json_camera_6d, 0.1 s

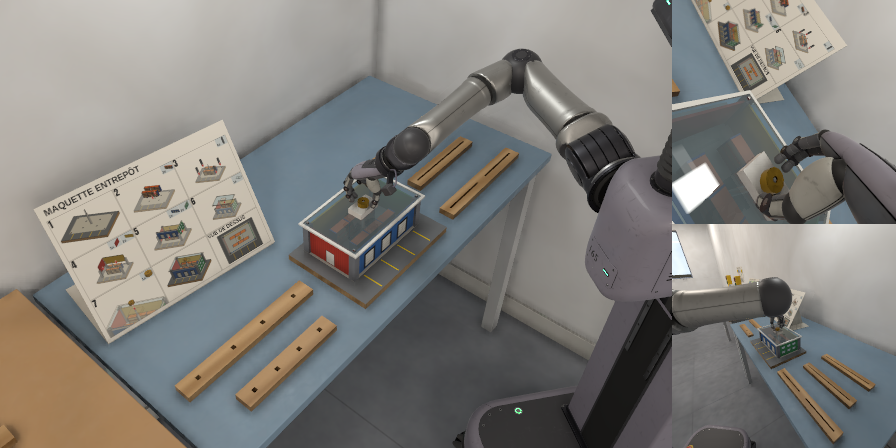R 58 -53 1415, 1 72 69, -85 -36 38, 35, tips 13 16 104, 20 63 105, 5 63 105, -8 34 56. Base. Camera 1809, -1 -72 -69
{"arm": {"position": [0.058, -0.053, 1.415], "rotation": [-0.526, 0.591, -0.611, -0.850, -0.360, 0.384], "gripper": 0.035, "thumb": [0.013, 0.016, 0.104], "index": [0.020, 0.063, 0.105], "middle": [0.005, 0.063, 0.105], "ring": [-0.008, 0.034, 0.056]}, "base": [0.000, 0.000, 0.000]}

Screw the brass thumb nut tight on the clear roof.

{"arm": {"position": [0.058, -0.053, 1.415], "rotation": [-0.530, 0.589, -0.609, -0.848, -0.363, 0.387], "gripper": 0.033, "thumb": [0.013, 0.018, 0.104], "index": [0.020, 0.061, 0.105], "middle": [0.005, 0.061, 0.105], "ring": [-0.008, 0.034, 0.056]}, "base": [0.000, 0.000, 0.000]}
